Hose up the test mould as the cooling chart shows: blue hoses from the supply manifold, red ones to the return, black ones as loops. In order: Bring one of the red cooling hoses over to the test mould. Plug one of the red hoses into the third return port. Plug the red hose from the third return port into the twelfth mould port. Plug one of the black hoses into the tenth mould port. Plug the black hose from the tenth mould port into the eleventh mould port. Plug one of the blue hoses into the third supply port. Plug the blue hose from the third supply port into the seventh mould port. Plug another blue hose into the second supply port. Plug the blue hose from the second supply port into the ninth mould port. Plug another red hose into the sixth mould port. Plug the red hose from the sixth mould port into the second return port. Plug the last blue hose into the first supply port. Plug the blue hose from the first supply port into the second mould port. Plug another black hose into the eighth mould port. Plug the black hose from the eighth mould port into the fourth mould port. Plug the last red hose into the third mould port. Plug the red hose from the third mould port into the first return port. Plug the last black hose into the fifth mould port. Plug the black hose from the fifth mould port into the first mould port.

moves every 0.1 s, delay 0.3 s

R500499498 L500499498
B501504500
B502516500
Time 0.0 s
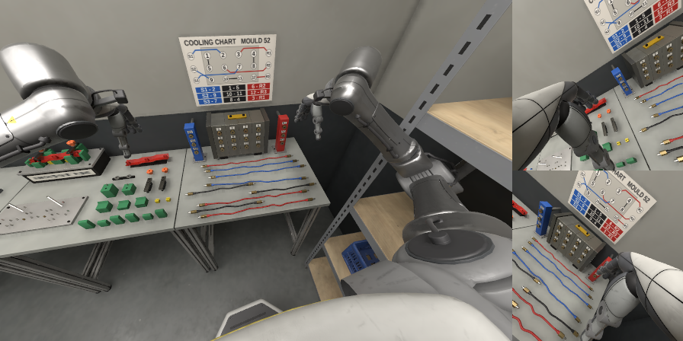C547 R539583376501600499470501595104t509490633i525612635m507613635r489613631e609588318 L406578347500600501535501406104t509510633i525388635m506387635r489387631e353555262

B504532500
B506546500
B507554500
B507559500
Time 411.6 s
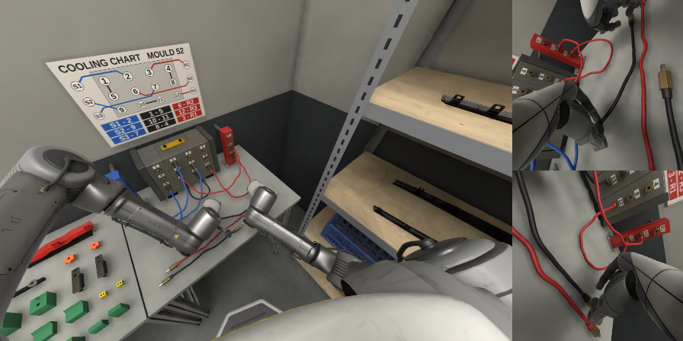C547 R500672365538586534437497578007t517535622i518568623m506547580r489544571e565645275 L446672334461592507487502401000t518462622i519440624m507451569r489454561e394565300

Rt500498501r500500501
hold
hold
R501501499
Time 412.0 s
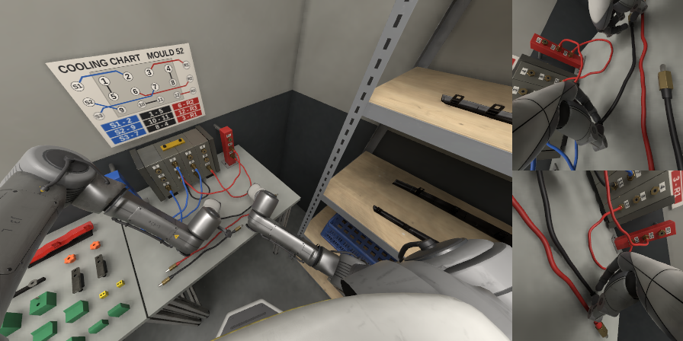C547 R500676364537586535435497576001t518538621i519564622m507547579r489544570e566645274 L445672334460592507487502401000t518462622i519440624m507451569r489454561e394566300

R501502499
R500503499
R500503499
R500503499
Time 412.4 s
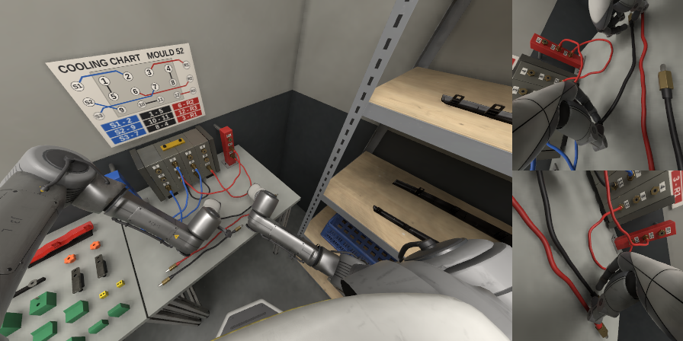C547 R500676364537586535435497576005t517535623i518566623m506547580r489544571e566645274 L445672334461592507487502401000t518462622i519440624m507451569r489454561e394566300

hold
R500501499
R500502499
R500499499t500500499
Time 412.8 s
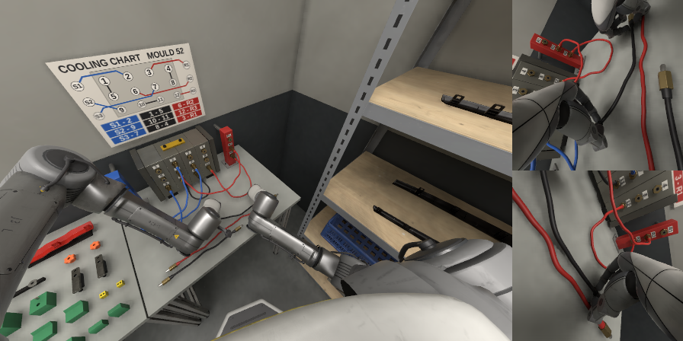C547 R500678364537586535435497576005t517535623i518566623m506547580r489544571e566646273 L445672334461592507487502401000t518462622i519440624m507451569r489454561e394566300

hold
hold
hold
Rt500501500
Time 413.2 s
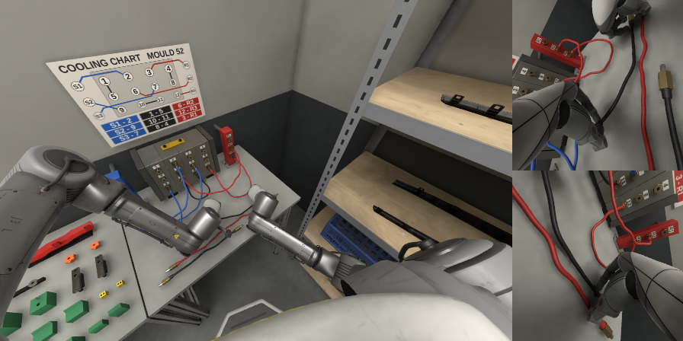C547 R500678364537586535435497576005t517535622i518566623m506547580r489544571e566646273 L445672335460592507487502401000t518462622i519440624m507451569r489454561e394566300

hold
Rt500500501
Rt500503500i500496500
R500500499t501504500
Rt501505500i501495500
Ri501495500
Rt501505500i501495500
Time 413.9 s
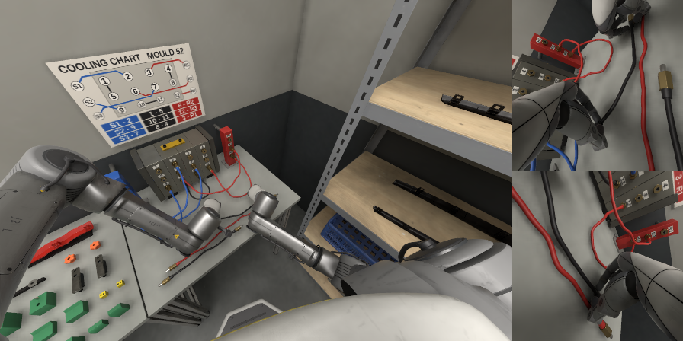C547 R500678364537586535435497576005t517535622i518566624m506547580r489544571e566646273 L445672334461592507487502401000t518462622i519440624m507451569r489454561e394566300

Rt500501499i500499499
Rt501507498i501495497m500500499r500500499
Rt501511496i501490495m500500496r500500497
Rt501513496i501489495
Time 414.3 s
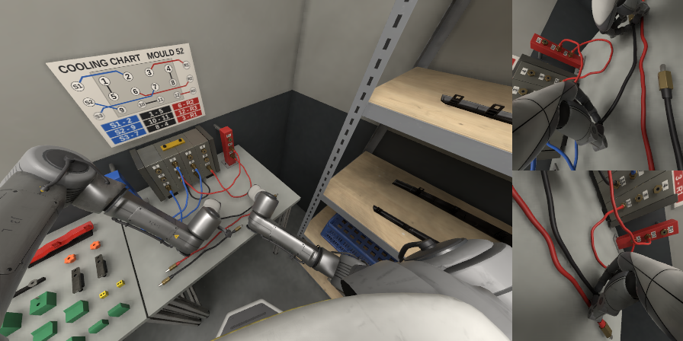C547 R500678364537586535435497576000t518538623i519561624m506547580r489544571e566646273 L445672335460592507487502401000t518462622i519440624m507451569r489454561e394566300

Rt501512496m500500496r500500497
Rt501512496m500500497r500500497
Rt501512496m500500497r500500497
Rt501512496m500500497r500500497
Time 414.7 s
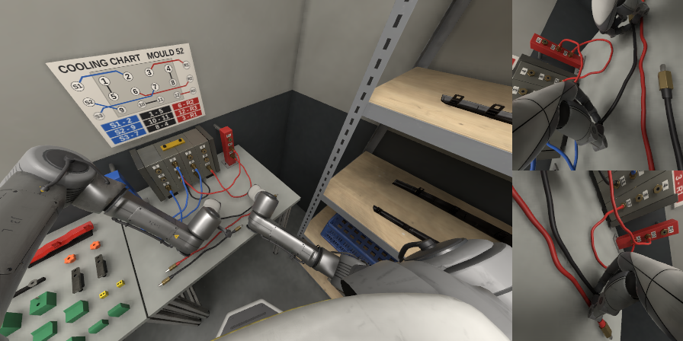C547 R500678364537586535435497576000t518539622i519560624m506547577r489544569e566646273 L445672335460592507487502401000t518462622i519440624m507451569r489454561e394566300

hold
Rt501512496i502489495m500500497r500501497
Rt501512496m500500497r500501497
Rt501512495m500500497
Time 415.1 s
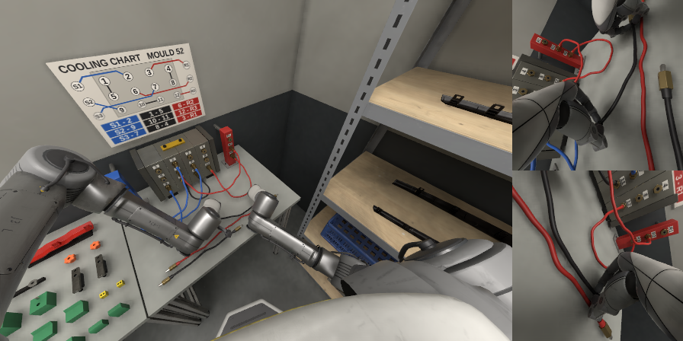C547 R500678364537586535435497576000t518539623i519560624m507547573r489544565e566646273 L445672335460592507487502401000t518462622i519440624m507451569r489454561e394566300

Rt501513495m500501498r500501498
hold
hold
Rt501512496m500501499r500501500
Rt501508497i501494496m500500502r500500503
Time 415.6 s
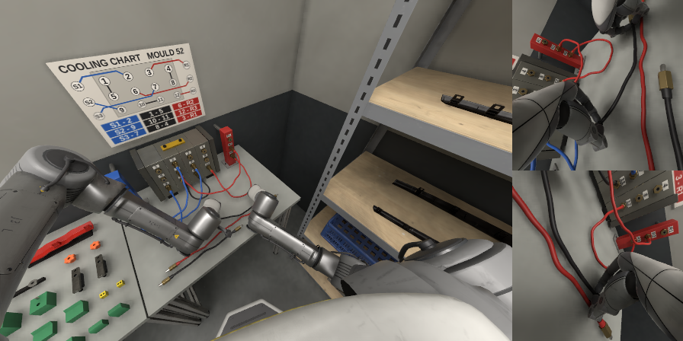C547 R500678364537586535435497576000t518539623i519560624m507547569r489545561e566646273 L445672335461592507487502401000t518462622i519440624m507451569r489454561e394566300

Rt500502499i500501499m500500506r500498507
Rt500498500i500505500m500499511r500497508
Rr500498507
Rt499497500i499504500r500500504
Ri499501500m500500502
R501499500
